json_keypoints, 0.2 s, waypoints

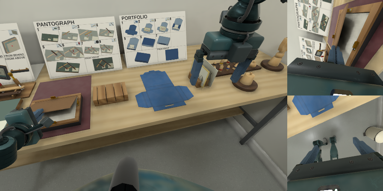R 392 -234 256, 0 0 -100, 0 -100 0, 110. L 468 346 83, 91 14 -40, -39 -6 -92, 2. Base. Camera 110 -8 489, 71 -7 -70, -10 -99 0
{"right": {"points": [392.1, -234.4, 375.9, 392.0, -169.3, 256.0, 392.1, -299.3, 255.9]}, "left": {"points": [359.0, 328.9, 131.2, 463.5, 344.9, 73.3, 472.1, 346.2, 93.4]}, "base": [0.0, 0.0, 0.000]}

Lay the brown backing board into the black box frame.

{"right": {"points": [392.2, -234.3, 375.9, 392.2, -169.2, 256.0, 392.2, -299.2, 255.9]}, "left": {"points": [360.0, 329.7, 130.9, 459.7, 345.0, 61.9, 478.0, 347.7, 104.7]}, "base": [0.0, 0.2, 0.000]}
